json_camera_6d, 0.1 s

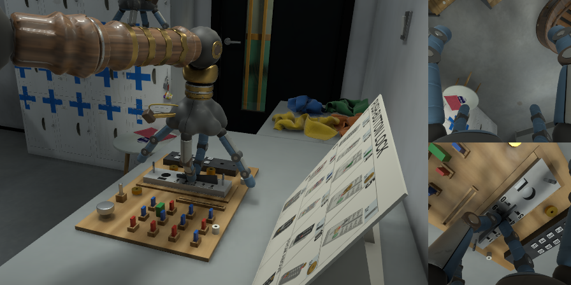R -47 70 834, -8 93 36, 32 -32 89, 1, tips 0 -10 179, 133 0 167, 1 10 179, -134 0 167. L -264 -355 1288, -3 94 34, -7 34 -94, 195, tips 0 110 179, 110 0 179, 0 -110 179, -110 0 179. Camera 402, 3 -94 -34
{"right": {"position": [-0.047, 0.070, 0.834], "rotation": [-0.944, -0.187, 0.273, 0.321, -0.317, 0.892], "gripper": 0.001, "thumb": [0.000, -0.010, 0.179], "index": [0.133, 0.000, 0.167], "middle": [0.001, 0.010, 0.179], "ring": [-0.134, 0.000, 0.167]}, "left": {"position": [-0.264, -0.355, 1.288], "rotation": [0.997, 0.053, -0.053, -0.068, 0.342, -0.937], "gripper": 0.195, "thumb": [0.000, 0.110, 0.179], "index": [0.110, 0.000, 0.179], "middle": [0.000, -0.110, 0.179], "ring": [-0.110, 0.000, 0.179]}}

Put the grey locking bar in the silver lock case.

{"right": {"position": [-0.047, 0.067, 0.833], "rotation": [-0.944, -0.187, 0.273, 0.321, -0.317, 0.892], "gripper": 0.000, "thumb": [0.000, -0.008, 0.178], "index": [0.133, 0.000, 0.167], "middle": [0.000, 0.006, 0.177], "ring": [-0.134, 0.000, 0.167]}, "left": {"position": [-0.264, -0.355, 1.287], "rotation": [0.997, 0.053, -0.053, -0.068, 0.342, -0.937], "gripper": 0.195, "thumb": [0.000, 0.110, 0.179], "index": [0.110, 0.000, 0.179], "middle": [0.000, -0.110, 0.179], "ring": [-0.110, 0.000, 0.179]}}
